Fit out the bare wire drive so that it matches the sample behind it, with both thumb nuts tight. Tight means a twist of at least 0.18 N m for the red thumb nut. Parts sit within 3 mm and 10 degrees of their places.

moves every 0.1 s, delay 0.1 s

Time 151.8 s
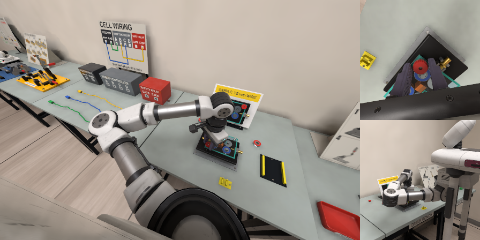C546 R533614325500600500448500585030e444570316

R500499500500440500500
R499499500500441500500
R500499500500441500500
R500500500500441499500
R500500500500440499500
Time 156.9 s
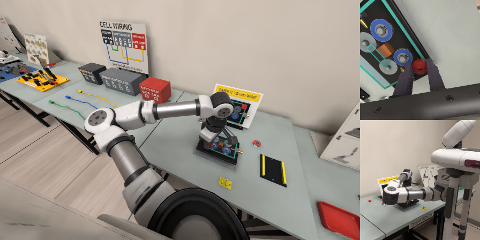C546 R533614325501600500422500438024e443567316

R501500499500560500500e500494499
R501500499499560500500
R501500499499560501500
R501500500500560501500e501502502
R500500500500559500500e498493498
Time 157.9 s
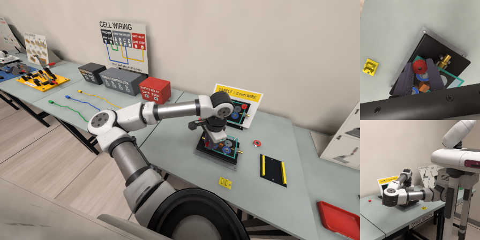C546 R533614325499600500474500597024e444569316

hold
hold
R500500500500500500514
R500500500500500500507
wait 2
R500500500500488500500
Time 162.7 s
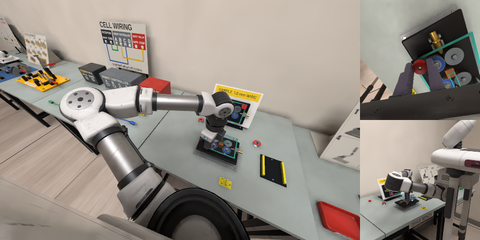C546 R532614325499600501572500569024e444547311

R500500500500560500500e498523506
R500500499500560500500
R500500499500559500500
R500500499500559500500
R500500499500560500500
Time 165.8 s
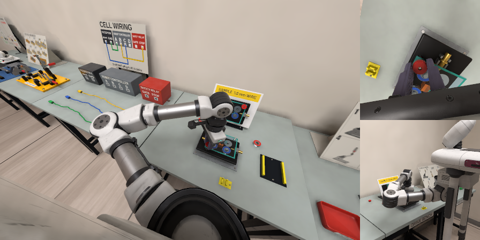C546 R533614325500600500476500597031e444572316

R500499499500488500500
R500499499500466500500
R500499500500448500500
R500500500500441500500
R501500500500441500500
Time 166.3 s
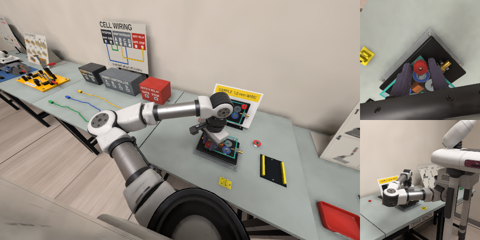C546 R533614325500600500440500580031e443569316

R500500500500441500500
R500500501500441500500
R499499500500441500500
R499499500500441500500
R500499500500441500500
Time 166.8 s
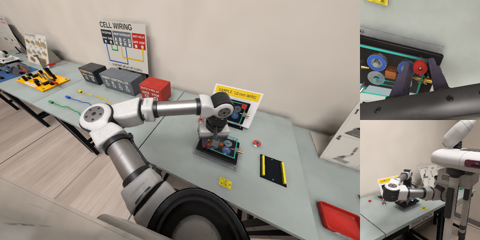C546 R533614325500600500401500488031e443561314

R500500500500441500500
R500501500500441499500
R500501500500441499500
R500500500500441500500
R500500500500441500500
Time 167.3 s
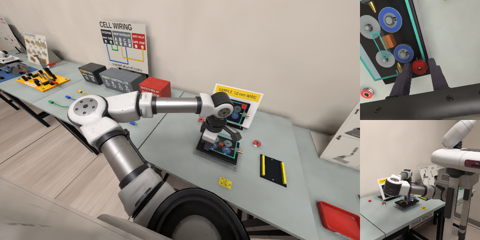C546 R532614325501600500460500408031e443552312

R500500500500441500500
R500500500500441500500e501490497
R500499500500441500500e500497499
R500500500500441500500e499501500
R500500501500441500500e499503501
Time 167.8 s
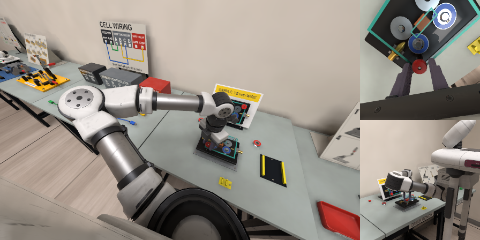C546 R532614325500600500559500419031e444545310

R500500501500441500500
R500500500501441500500e500501500
R500500500501441500500e500501500
R501501500500441500500e499502501
R500500500500453500500e499506502
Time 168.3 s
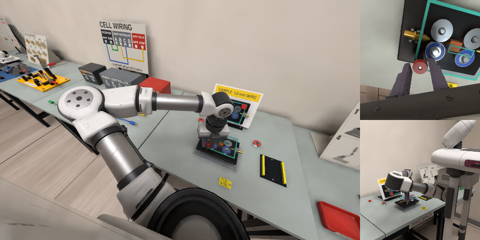C546 R532614325500600501599500510031e444545310

R500500499500475500500
hold
hold
R500500500500501500469
hold
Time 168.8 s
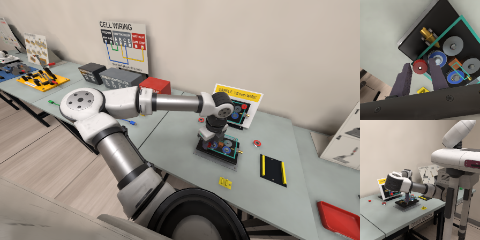C546 R532614325500600501586500551031e443546311

hold
hold
hold
hold
R500500500500512500500
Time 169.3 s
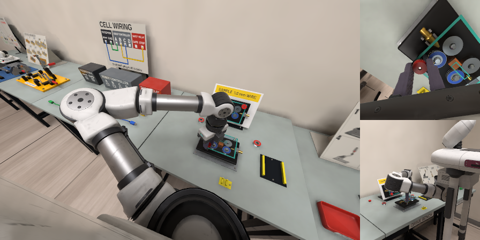C546 R532614325500600501586500550024e443547311

R500500500500534500500
R500500500500552500500
R500499500500559500500e498521506
R500500500500559500500
R500500500500559500500
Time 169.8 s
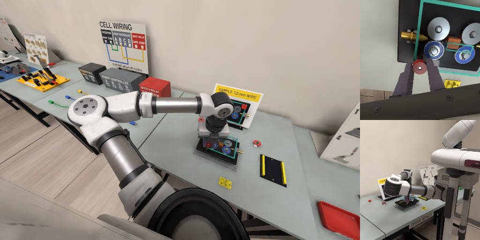C546 R532615325500600501598500480024e443553312

R500500500500559500500
R500500499500560500500
R500500500500560500500e501517504
R500500500500560500500
R500500500500559500500
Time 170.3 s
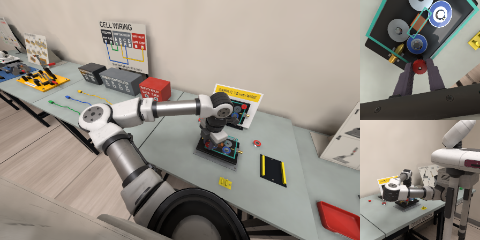C546 R532614325501600500532500405024e443562314

R500500500500559500500
R501500500500559500500e502515504
R501500500500559500500e503508503
R501500500500560500500e500495500
R500500500500560500500
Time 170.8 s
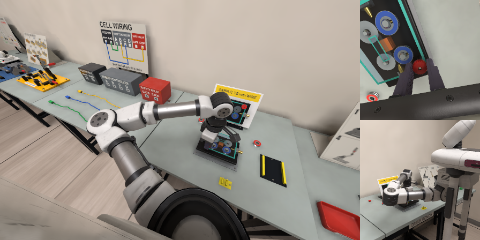C546 R533614325500600499435500424024e443568316

R500500500500560500500
R500500500500559500500e500500500
R500500500500560500500e500493499
R500501500500561500500
R500501500500561500500
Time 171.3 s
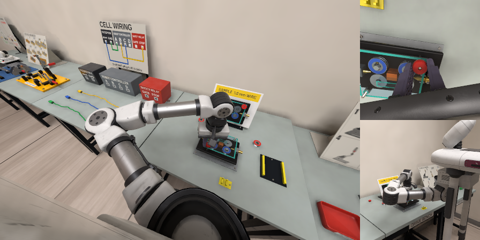C546 R533614325500600499402500518025e443567316

R500501500500560500500
R500501500500548500500
R500501500500526500500
hold
hold
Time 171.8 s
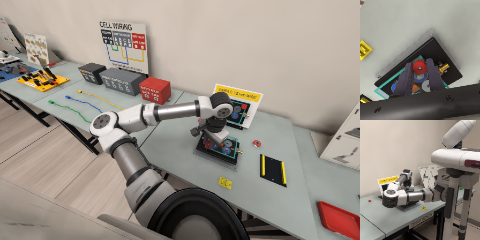C546 R533615325500600500440500580024e444572317

hold
R500500500500523500500
R500500500500541500500
R500500500500534500500
R500500500500515500500
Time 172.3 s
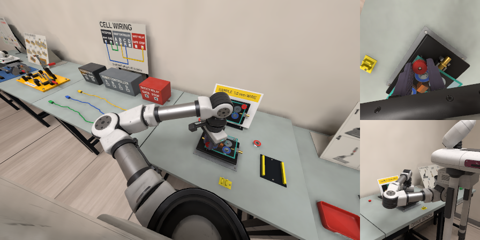C546 R533615325500600500470500595025e444573317

hold
hold
R500500500500500500515
R500500500500500500506
hold
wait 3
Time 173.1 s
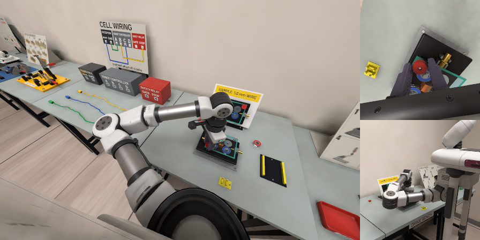C546 R533615325499600500476500597035e444574317

hold
hold
R499490500e499484498
R498480500e498471496
R499476501e500471497
R501480504500499500515
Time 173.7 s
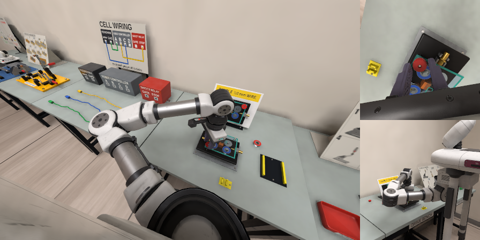C546 R532611325499600500475500597030e444568316

R501488517500496500500
R500493531500491500500
R499497547500484500500
R499498559500478500500
R499499566501472500500
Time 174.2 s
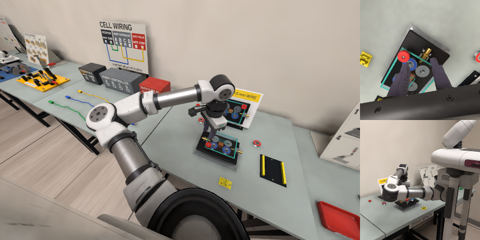C546 R533605336499600499464500593044e446563318

R499500567501468500500
R498500569501465500500
R497499570501464500500
R498500571501463500500
R499500569501462500500
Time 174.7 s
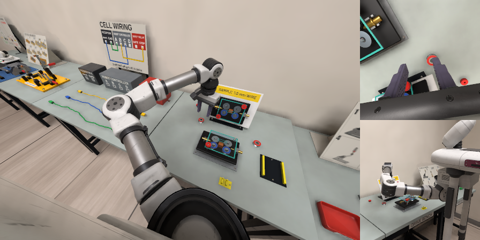C546 R533604371500600499420500560045e456560325

R502501568501462500500
R504503565501464500500
R504513561501467500500
R502526555501469501500
R501541542501473501500
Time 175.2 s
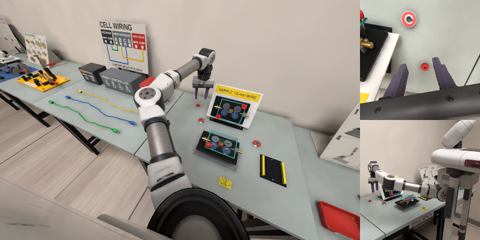C546 R534606404501600498400501501045e478560335

R501548528502478501500
R500542516502485500500
R500529508501491500500
R501514503
hold
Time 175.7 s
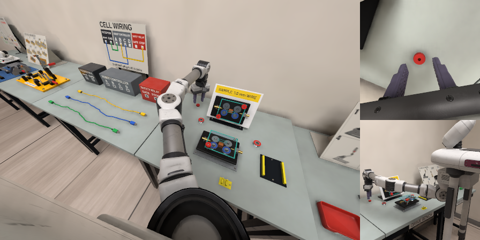C546 R534625418500600499406500467045e491569338

hold
hold
R500507499500499500500
R500514498
R500516499
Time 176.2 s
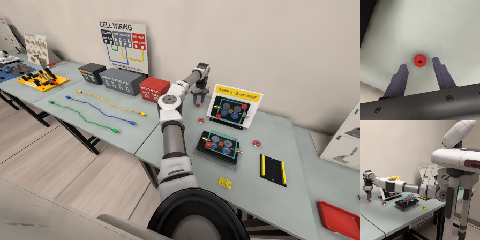C546 R535628418500600499406500466045e491570338

R500513501
R500508501
R500505500
hold
hold
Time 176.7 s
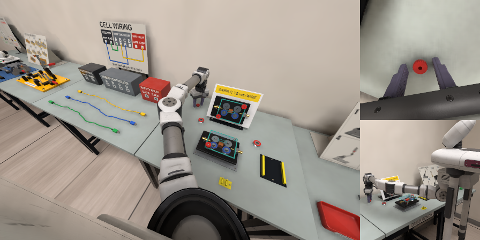C546 R535633418500600499406500466045e491573338

R500500500500500500460
R500500500500500500460
R500500500500500500460
hold
R500499500500500500466
hold
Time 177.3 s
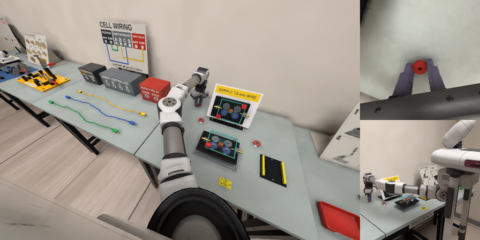C546 R535633418500600499406500466024e491573338

hold
hold
R500489500500498500500
R499475499500494500500
R498455493500485500500
R496444482500476500500
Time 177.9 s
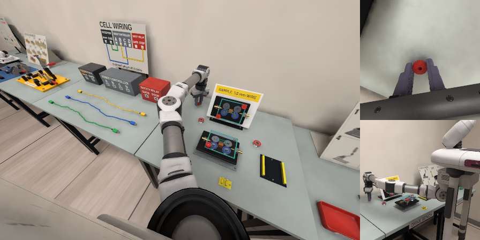C546 R535628418500600499407500462024e491571338

R491444465500468500500
R485454450500462500500
R481470439499457499500
R481483433499454499500
R482494430499451499500
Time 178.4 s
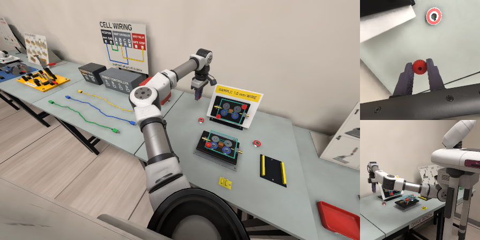C546 R529604399500600501443501418024e469557331

R486500428498449500500
R495502428498448499500
R508502430499448499500
R529501437499448499500
R548500446499449499500
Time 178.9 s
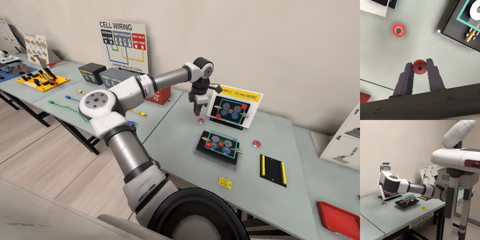C546 R523603364500600501528501404024e447550315

R560500457499452500500e532485520
R564501465499455500500e541496529
R566502468499460499500e547498530
R562503470500466499500e549502528
R549504475500475499500e541506522
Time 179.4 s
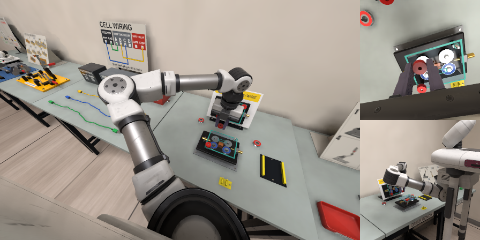C546 R551603341500600501589501455024e463544324

R534507482500483499500
R517513490500489499500
R505516496500494500500
R500512499
hold
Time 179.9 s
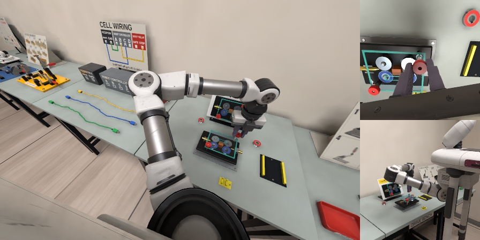C546 R566608332500600501598500482024e476545330

hold
hold
R499501501
R499502501500496500500
R500503501500480500500
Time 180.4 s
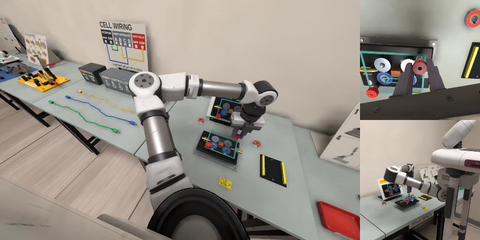C546 R566610333500600501599500483024e476546330

R500504500500462500500
R500504500500451500500e500503501
R500504500500449500500e499507502
R500504500500449500500e500499500
R500504500500449500500e502488496
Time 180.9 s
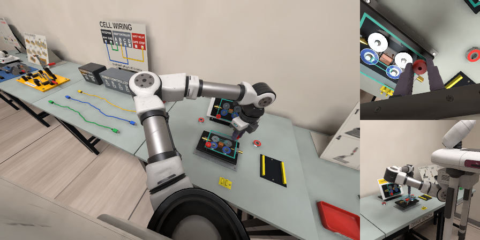C546 R566611332500600500586500552024e476546330

R500503500500449500500e501485495
R499504500500453500500
R499504500500469500500
R499504500500491500500
R499502500500521500500
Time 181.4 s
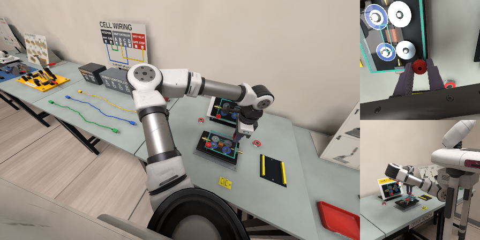C546 R566614333500600500530500595024e477540328

R499501500500545500500
R499501500500557500500e497519506
R499501499500559500500
R500501499500560500500
R500502500500560500500
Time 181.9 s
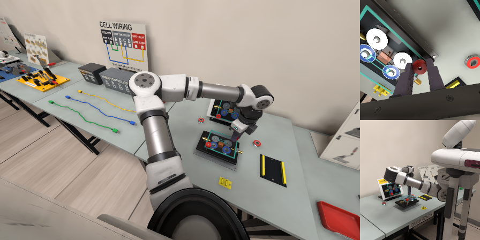C546 R566614332500600501590500544024e476546330

R500502500500560500500e500518505
R501501500500560500500
R501501500500561500500
R501501500500561500500e500508502
R500501499500560500500
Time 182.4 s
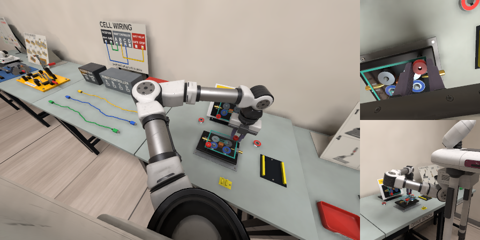C546 R566614333500600500583500445024e476553332

R500501499500560500500
R501501499500560500500
R501501499500560500500
R501501499500560500500
R501501499500561500500
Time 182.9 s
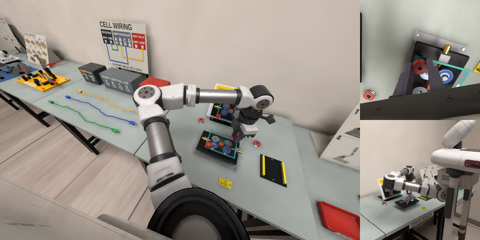C546 R566614333501600500496500400024e476558333

R501501499500561500500
R501502499500560500500
R501502499500560500500
R500501499500561500500
R500501498500561500500
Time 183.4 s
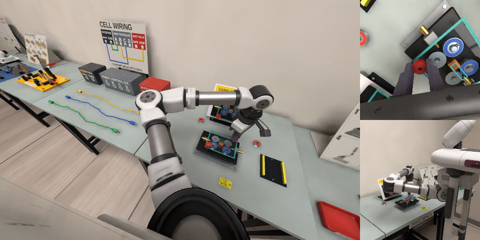C546 R566614333500600500412500453024e476563334

R500501498500560500500
R500501498500560500500e502514502
R500501498500560500500
R499501498500560500500
R499501498499561500500
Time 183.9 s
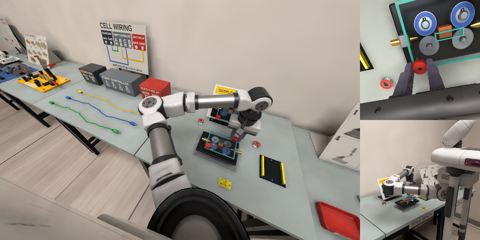C546 R566615333500600500415500552024e476570335

R499501499499561501500
R499501499500557501500
R499501499500537501500
hold
hold
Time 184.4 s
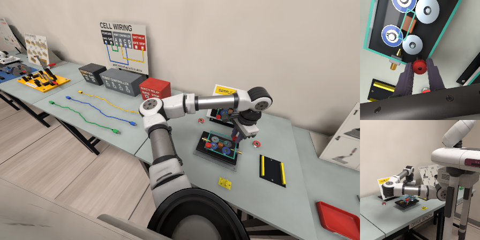C546 R566615333500600500482500598024e477572335

hold
R499501499500501500514
R499501499500501500507
hold
hold
hold
